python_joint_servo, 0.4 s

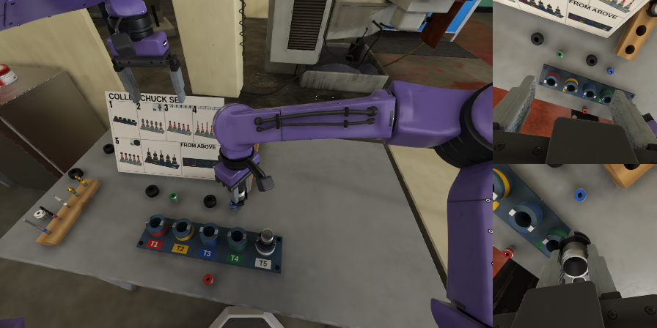R joints 124 16 71 103 -33 -90 56, 408 19 1044, 0 0 -100, 75 -66 0, 31. L joints 153 12 24 68 15 -110 53, 548 203 1233, 0 0 -100, 0 -100 0, 94. Torso joints 756. Base. Head 0 49. Camera 129 0 1469, 66 0 -75, 0 -100 0
right.servo_j([2.156, 0.272, 1.241, 1.800, -0.582, -1.571, 0.978])
right.gripper.move(0.031)
left.servo_j([2.664, 0.203, 0.423, 1.190, 0.260, -1.916, 0.921])
left.gripper.move(0.094)
torso.move(0.756)
base.move(0.000, 0.000, 0.000)
head.move(-0.001, 0.849)

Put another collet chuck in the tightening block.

right.servo_j([2.137, 0.296, 1.328, 1.951, -0.608, -1.583, 0.857])
right.gripper.move(0.021)
left.servo_j([2.665, 0.204, 0.423, 1.192, 0.259, -1.914, 0.921])
